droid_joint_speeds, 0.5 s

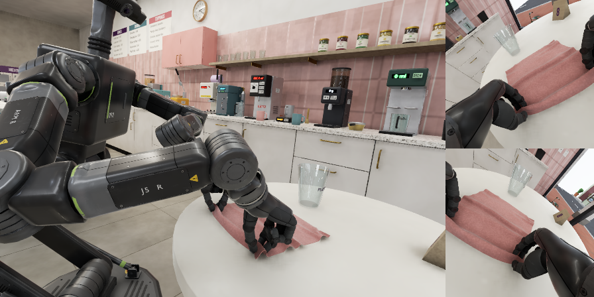R joints 33 54 -13 91 74 -69 -17, 528 -372 15, -3 12 -99, 89 46 3, 8, tips 15 32 124, 24 55 125, 6 55 125, -10 40 66, -22 39 60. L joints 80 -20 -93 75 36 -104 121, 442 -201 15, 7 -10 -99, -89 -45 -2, 5, tips 15 -34 124, 24 -55 125, 6 -53 124, -10 -40 66, -21 -39 60. Torso joints 191. Camera 424 -795 279, 4 98 -18, 100 -3 7

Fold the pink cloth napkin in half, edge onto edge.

[0.01, 0.00, 0.00, -0.01, 0.00, 0.00, 0.00, 1.00, -0.001, 0.012, 0.000, 0.000, -0.011, -0.001, 0.000, -0.015, 0.000, 0.000, 0.000, 0.000, 0.000, 0.000, 0.000, 0.00, 0.00, 0.00, 0.00, 0.00, 0.00, 0.00, 1.00, -0.001, -0.011, 0.002, 0.000, 0.011, -0.001, 0.000, 0.013, 0.000, 0.000, 0.000, 0.000, 0.000, 0.000, 0.000, 0.000]
